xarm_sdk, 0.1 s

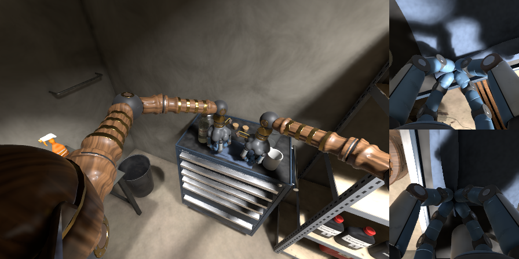R 752 -11 995, 1 9 -100, 70 -71 -6, 11, tips 0 -15 177, 13 0 176, 1 15 175, -13 -1 176. L 749 171 995, -2 -8 -100, 46 -89 6, 10, tips 0 16 176, 14 1 176, -1 -14 176, -12 0 175. Camera 117 36 1697, 69 32 -66, 42 -91 0
right.set_servo_cartesian([751.7, -11.4, 994.9, -176.6, -3.8, 44.5])
right.set_gripper_position(46)
right.move_thumb(0.0, -15.5, 176.7)
right.move_index(13.4, 0.2, 175.8)
right.move_middle(0.6, 14.7, 175.5)
right.move_ring(-13.4, -1.2, 175.6)
left.set_servo_cartesian([749.1, 171.2, 994.9, 176.3, 3.2, 27.2])
left.set_gripper_position(44)
left.move_thumb(0.0, 15.6, 176.5)
left.move_index(13.5, 1.0, 175.9)
left.move_middle(-0.8, -14.1, 176.2)
left.move_ring(-12.4, 0.4, 175.1)

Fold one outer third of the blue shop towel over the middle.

right.set_servo_cartesian([751.0, -10.5, 996.6, -178.1, -5.6, 44.7])
right.set_gripper_position(122)
right.move_thumb(0.0, -24.8, 179.3)
right.move_index(24.9, -0.2, 179.5)
right.move_middle(0.2, 25.0, 179.1)
right.move_ring(-24.8, 0.3, 179.3)
left.set_servo_cartesian([747.5, 170.8, 996.6, 175.2, 1.3, 24.9])
left.set_gripper_position(117)
left.move_thumb(0.0, 23.8, 179.1)
left.move_index(24.8, -0.5, 179.5)
left.move_middle(0.6, -24.9, 179.3)
left.move_ring(-24.1, -0.2, 178.8)
